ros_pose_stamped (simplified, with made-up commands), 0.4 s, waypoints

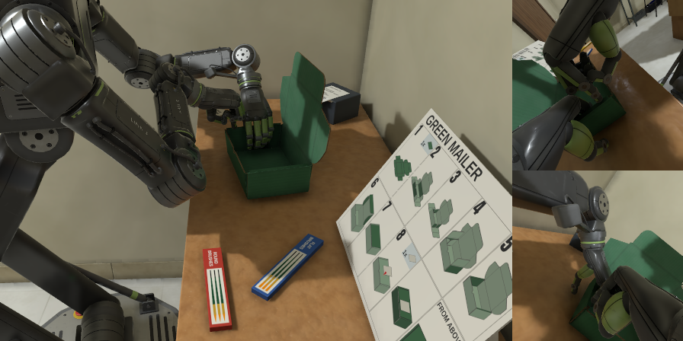R 402 130 881, 33 7 -94, 93 15 34, 0, tips 21 44 80, 17 48 125, 6 44 75, -10 41 66, -22 39 60. L 449 147 821, 0 -7 -100, 1 100 -7, 31, tips 15 -24 124, 21 -70 125, 4 -70 125, -12 -70 121, -27 -73 109. Base. Camera 188 -946 1422, 21 83 -52, 97 -24 2
right_pose: {position: {x: 0.4015, y: 0.1300, z: 0.8813}, orientation: {x: 0.639, y: 0.750, z: 0.137, w: 0.105}}
right_gripper: {position: 0.0000}
right_thumb: {thumb_x: 0.0208, thumb_y: 0.0442, thumb_z: 0.0801}
right_index: {index_x: 0.0171, index_y: 0.0482, index_z: 0.1245}
right_middle: {middle_x: 0.0057, middle_y: 0.0435, middle_z: 0.0746}
right_ring: {ring_x: -0.0098, ring_y: 0.0405, ring_z: 0.0664}
right_little: {little_x: -0.0222, little_y: 0.0385, little_z: 0.0599}
left_pose: {position: {x: 0.4492, y: 0.1470, z: 0.8205}, orientation: {x: 0.004, y: 0.999, z: -0.034, w: 0.001}}
left_gripper: {position: 0.0312}
left_thumb: {thumb_x: 0.0150, thumb_y: -0.0238, thumb_z: 0.1244}
left_index: {index_x: 0.0210, index_y: -0.0697, index_z: 0.1255}
left_middle: {middle_x: 0.0036, middle_y: -0.0704, middle_z: 0.1250}
left_ring: {ring_x: -0.0123, ring_y: -0.0701, ring_z: 0.1215}
left_little: {little_x: -0.0270, little_y: -0.0732, little_z: 0.1092}
base: {forward: 0.0000, left: 0.0000, turn_left: 0.000}

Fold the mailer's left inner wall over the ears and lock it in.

right_pose: {position: {x: 0.4063, y: 0.1140, z: 0.9038}, orientation: {x: 0.644, y: 0.748, z: 0.117, w: 0.104}}
right_thumb: {thumb_x: 0.0208, thumb_y: 0.0445, thumb_z: 0.0800}
right_index: {index_x: 0.0152, index_y: 0.0571, index_z: 0.1265}
right_middle: {middle_x: 0.0057, middle_y: 0.0435, middle_z: 0.0745}
right_ring: {ring_x: -0.0098, ring_y: 0.0405, ring_z: 0.0663}
right_little: {little_x: -0.0220, little_y: 0.0386, little_z: 0.0600}
left_pose: {position: {x: 0.4534, y: 0.1485, z: 0.8339}, orientation: {x: 0.004, y: 0.999, z: -0.035, w: -0.001}}
left_gripper: {position: 0.0307}
left_thumb: {thumb_x: 0.0152, thumb_y: -0.0237, thumb_z: 0.1244}
left_index: {index_x: 0.0210, index_y: -0.0696, index_z: 0.1255}
left_middle: {middle_x: 0.0035, middle_y: -0.0708, middle_z: 0.1250}
left_ring: {ring_x: -0.0128, ring_y: -0.0697, ring_z: 0.1214}
left_little: {little_x: -0.0270, little_y: -0.0725, little_z: 0.1092}
base: {forward: -0.0001, left: 0.0000, turn_left: 0.000}
